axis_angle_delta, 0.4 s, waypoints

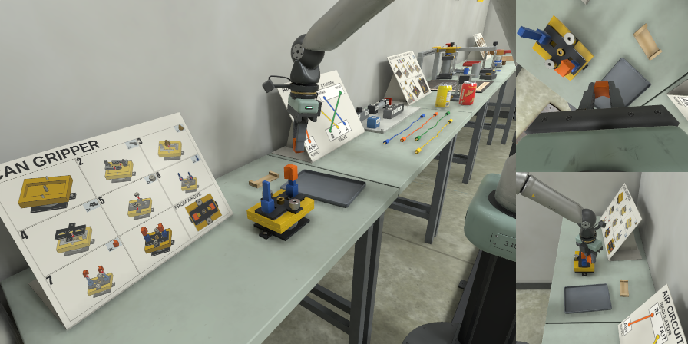R 202 -481 966, 9 -8 -99, -64 -77 0, 24. Camera 804 -42 1229, -65 -64 -41, -67 73 -8

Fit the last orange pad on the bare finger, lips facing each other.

position: 11.8 2.3 1.7; rotation: 0.00 -0.03 1.00 28.5; gripper: 0.0
